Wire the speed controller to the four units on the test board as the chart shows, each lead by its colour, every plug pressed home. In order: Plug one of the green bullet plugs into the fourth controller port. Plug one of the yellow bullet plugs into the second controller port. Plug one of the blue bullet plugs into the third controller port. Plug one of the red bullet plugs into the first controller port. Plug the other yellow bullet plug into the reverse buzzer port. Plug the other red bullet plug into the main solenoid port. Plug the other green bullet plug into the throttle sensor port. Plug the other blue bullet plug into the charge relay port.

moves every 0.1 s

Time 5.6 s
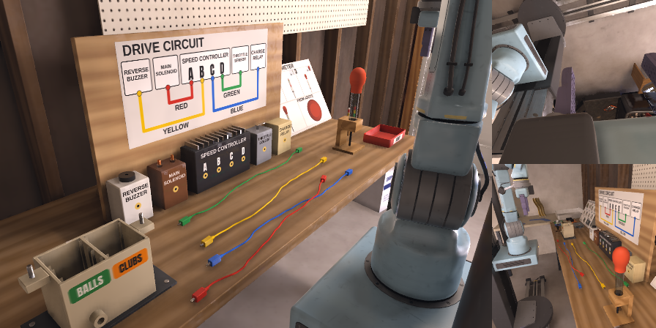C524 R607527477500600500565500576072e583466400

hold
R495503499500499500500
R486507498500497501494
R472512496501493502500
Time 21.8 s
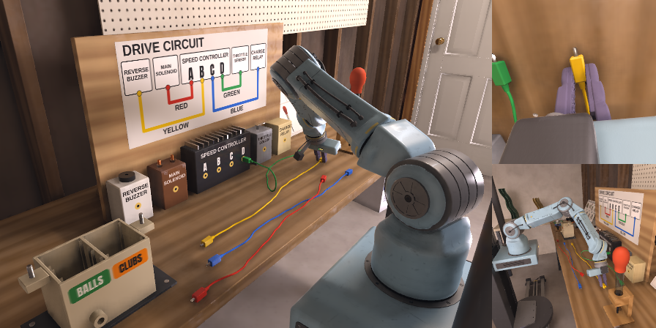C524 R567626553526591533579500439013e531536471

R501480501500497500500e499489495
R501464501500492500500e505474492
R501451501500488500500e513460489
R499442500500485500500
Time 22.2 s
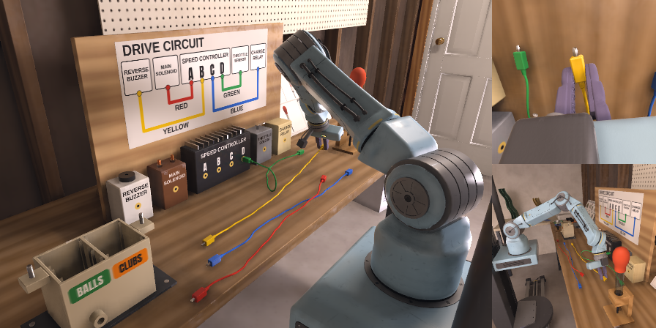C524 R567611553522591536585500448013e533524468

R493443496500483500500
R486445489500483500500
R480450480500483500500
R471463471500483500500
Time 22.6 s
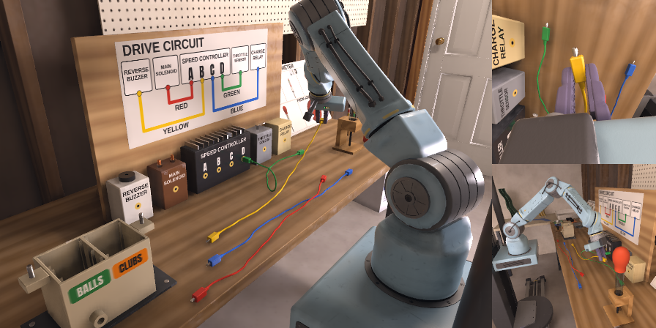C524 R562588549512590541596500471013e539504457

R463475463500483500500
R459489460500483500500
R457498459499483500500
R457502458499483500500
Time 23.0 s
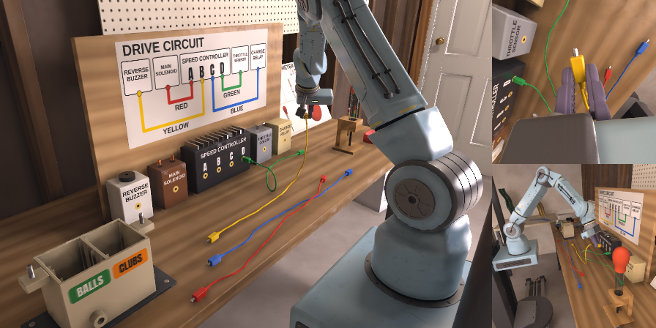C524 R544581532501591543600500497013e539490442

R458503457500483500500
R457504457500483500500
R456506457500483500500
R456506457500483500500
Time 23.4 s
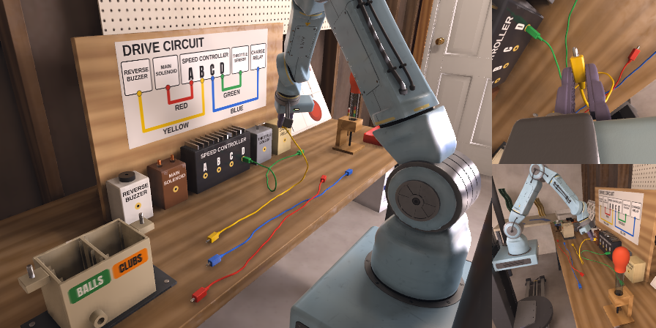C524 R525583513490590542597500523013e539483430

R457505458500483500500
R457508460499482500500
R457515463499482500500
R459527470500483500500
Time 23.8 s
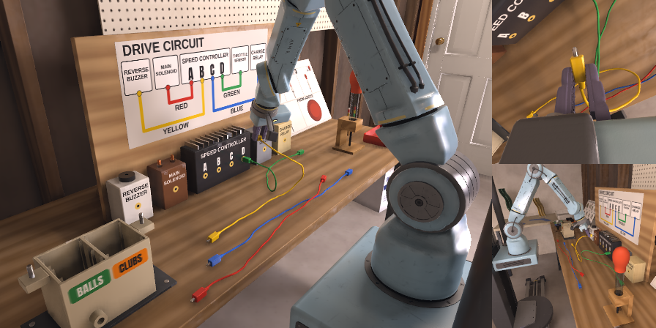C524 R506587495480591537588500548013e538481425

R463539480500483500500
R472548494499483501500
R481551507500483501500
R482543516500487501500
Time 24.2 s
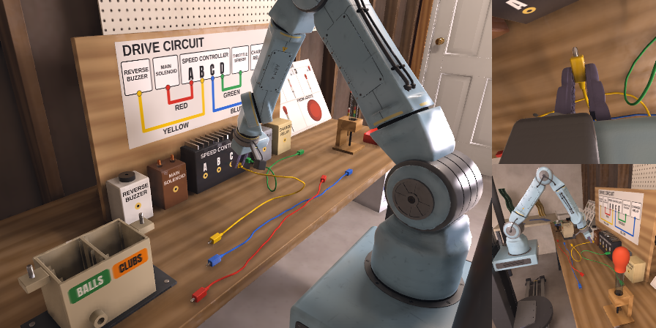C524 R493607491471591531572499569013e537492442

R480533518500491501500
R483520515500494500500
R490510510
R496503505
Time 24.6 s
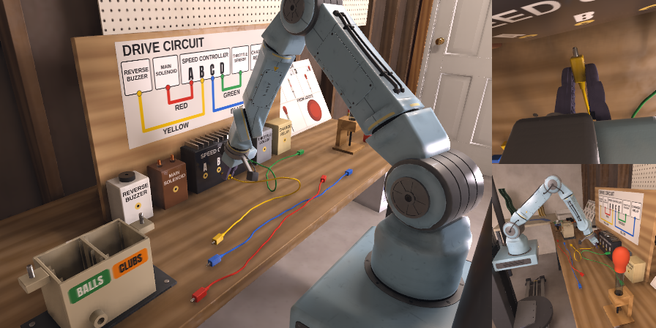C524 R486617497468591527565500576013e534502451

R499501502
hold
hold
hold
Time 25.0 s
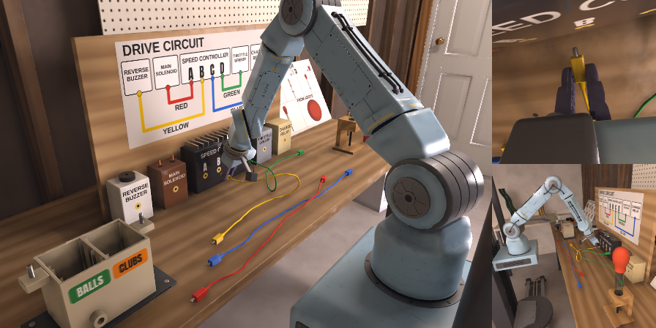C524 R486617497468591528565500576013e533502451

R501500502
R501499504
R502498505
R502498505
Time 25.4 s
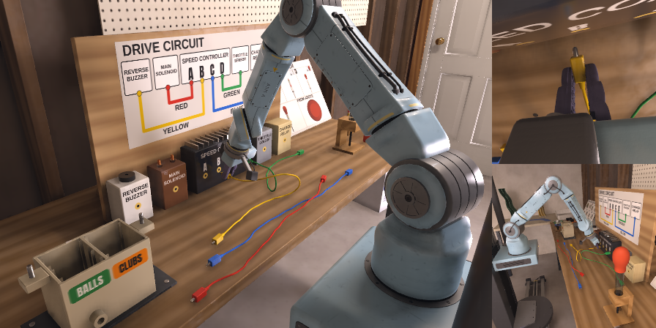C524 R486616499468591528566500576013e534502452

R502498505
R501498505
R499499504
R497500504
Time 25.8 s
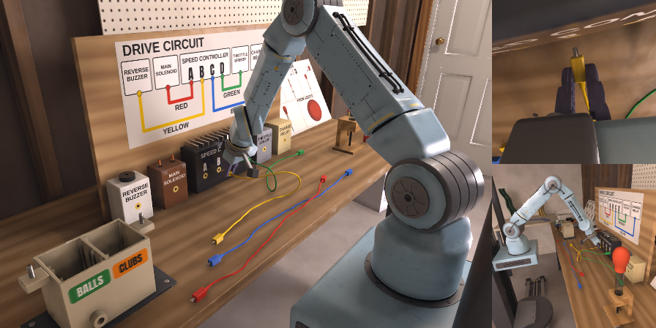C524 R487616501468591528566500575013e534502452

R496500504
R496500504
R496500504
R495500504
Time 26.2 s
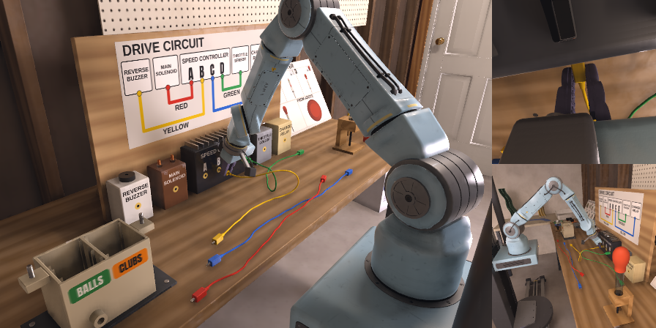C524 R485616503468591528565500576013e533503452

R496500504
R495500505
R494501506
R493501507
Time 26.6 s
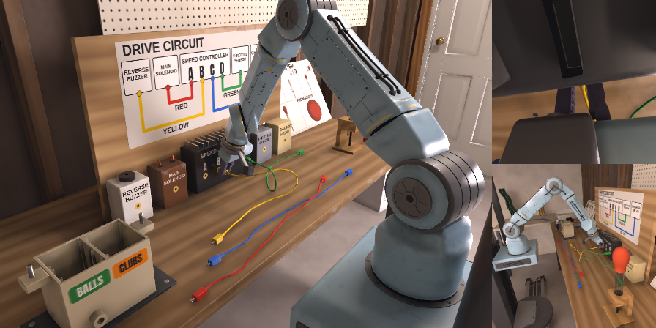C524 R484616504469591527566500576013e531504452

R493501507e494504499
R500501501500500500500e501500500
hold
hold
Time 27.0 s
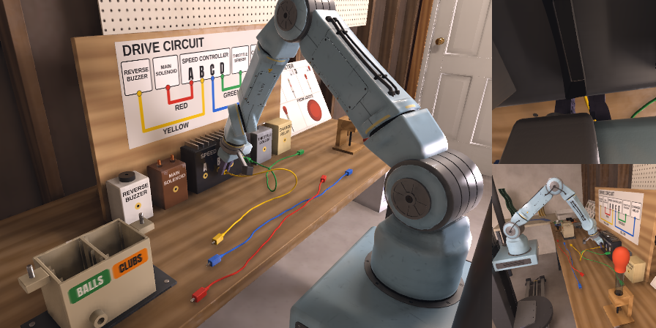C524 R483616504468591527566500576013e531504452

hold
hold
hold
R500500501501500501500
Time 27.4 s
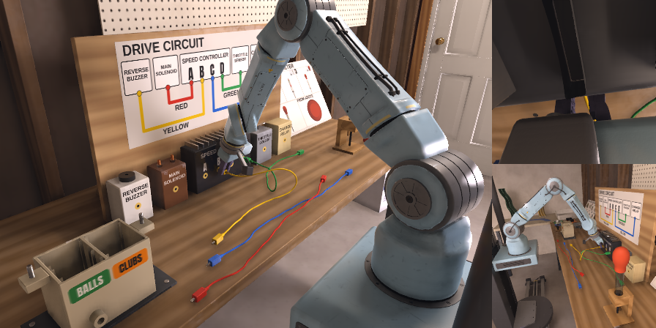C524 R483616504468591527566500576013e531504452

R501500500
hold
hold
R501500500500500500515
R501500500500500500511
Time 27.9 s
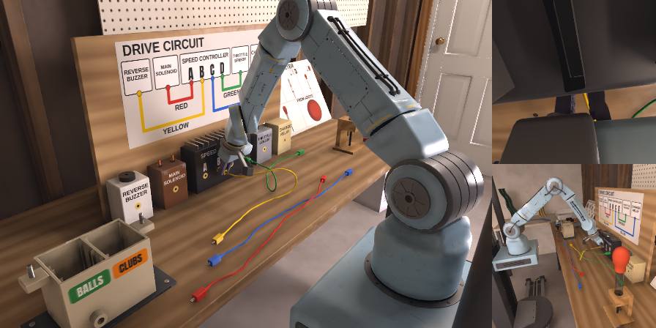C524 R483616504468590528565500576013e532504453

hold
hold
hold
hold
R503494497
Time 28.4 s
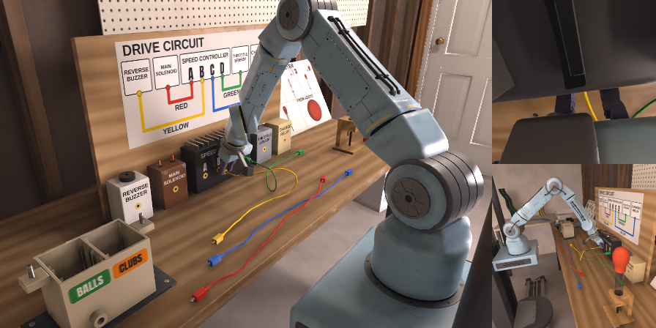C524 R483616504467590528565500576024e532504453

R505485493500498500500
R508474484500491500500
R510470473500483499500
R509478461500478500500
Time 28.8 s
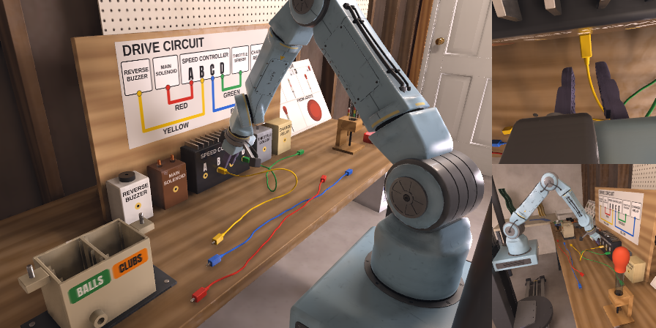C524 R487606497465591524555500584024e540496449

R506491451500475500500
R504499448500474500500
R502502446499474500500
R502504446499474500500
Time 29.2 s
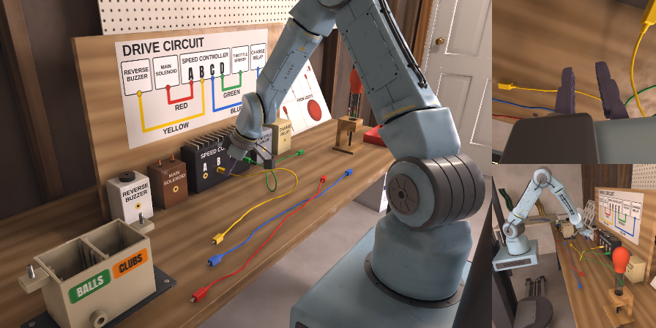C524 R489604475459591509520500598024e551491449

R503504447500474500500
R504504447500474500500
R504504447499474500500
R503505447499474500500
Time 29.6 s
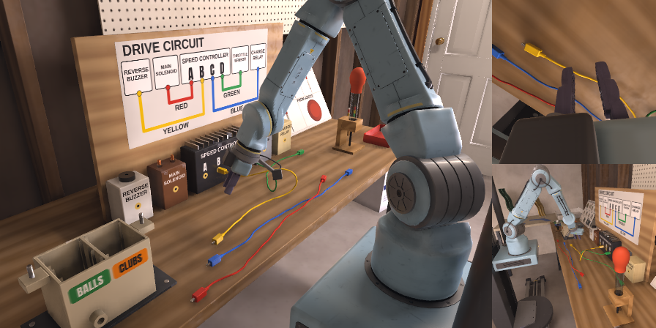C524 R490606451459591492480499598024e555490449

R503505448499474500500
R503505447499474500500
R502506449500475500500
R499514454500476500500
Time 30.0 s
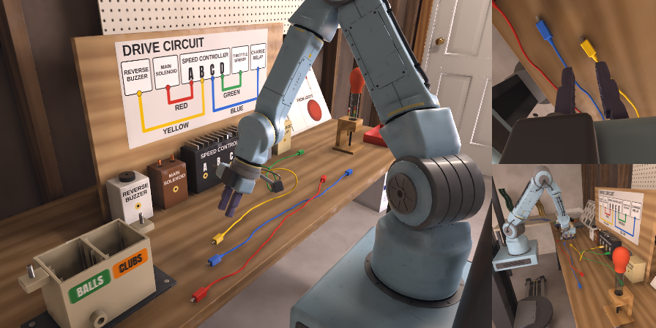C524 R491608428465591477444499583024e550491449

R497521462499479500500
R497521474499486500500
R498515486500493500500
R499508495
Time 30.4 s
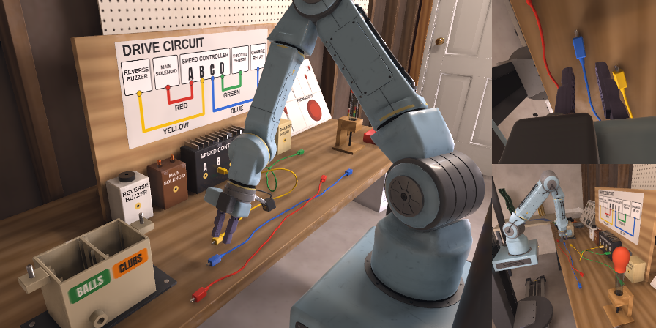C524 R490616416471591469427500568024e539498450

hold
hold
hold
R498506498500499500500
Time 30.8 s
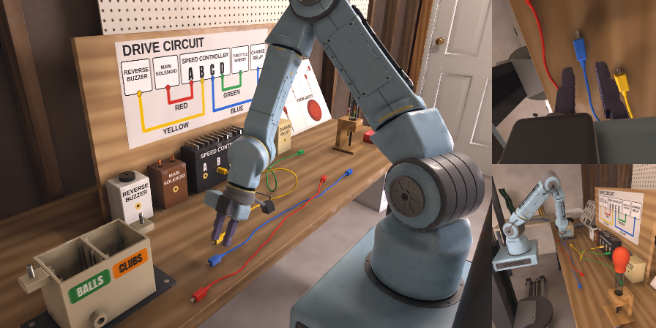C524 R490617416471591469427500568024e538498450

R497513496500498500500
R495518494500498500500
R495519494500498500500
R496515495
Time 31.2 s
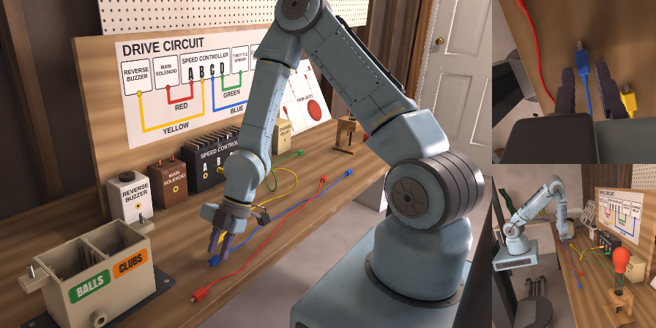C524 R488625413472591468425500566024e531504452

R496510497
R498505499
hold
hold
R500500500500500500476
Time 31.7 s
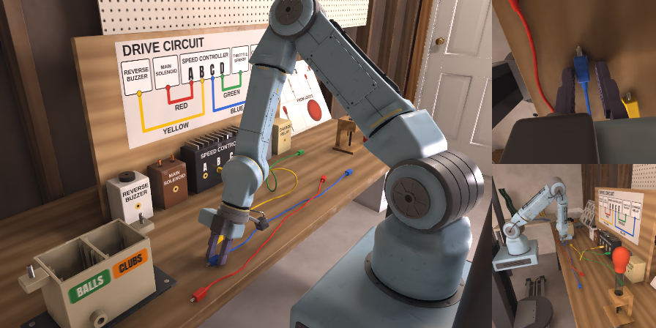C524 R487626413472591468425500566024e528506452

hold
hold
hold
hold
